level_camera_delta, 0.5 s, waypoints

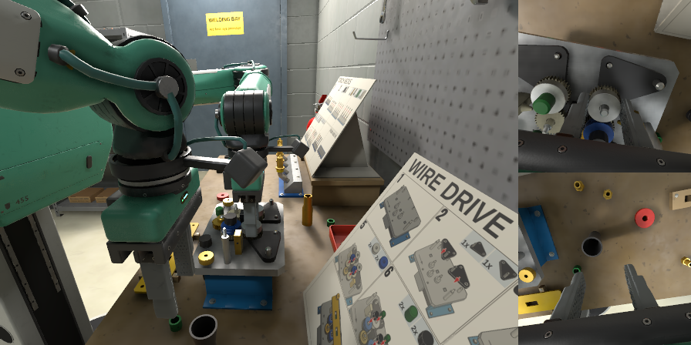R -100 216 231, 0 100 0, -7 0 -100, 48. L -23 271 441, 0 100 0, -7 0 -100, 38. Base. Camera 379, -1 36 93, 100 4 0

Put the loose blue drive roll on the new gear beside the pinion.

R500500500 L500497500500500500511 B500500500
